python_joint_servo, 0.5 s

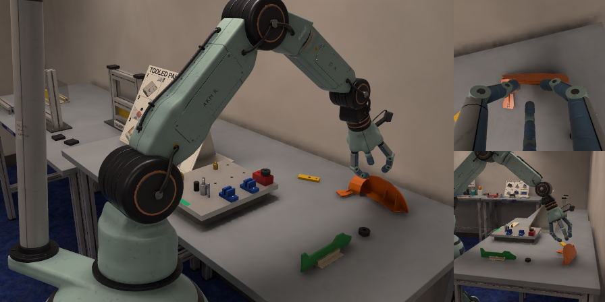R joints 28 33 87 -2 26 132, 564 -332 104, 36 -28 -89, -88 -41 -23, 42, tips 0 -29 146, 25 14 146, -25 15 146. Torso joints 255. Base. Camera -623 -450 612, 84 39 -38, 43 -90 1
arm.servo_j([0.493, 0.568, 1.525, -0.035, 0.447, 2.312])
arm.gripper.move(0.042)
arm.move_thumb(0.000, -0.029, 0.146)
arm.move_index(0.025, 0.014, 0.146)
arm.move_middle(-0.025, 0.015, 0.146)
torso.move(0.255)
base.move(0.000, 0.000, 0.000)

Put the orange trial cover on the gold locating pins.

arm.servo_j([0.493, 0.583, 1.524, -0.038, 0.424, 2.314])
arm.gripper.move(0.038)
arm.move_thumb(0.000, -0.027, 0.146)
arm.move_index(0.022, 0.013, 0.145)
arm.move_middle(-0.022, 0.013, 0.145)
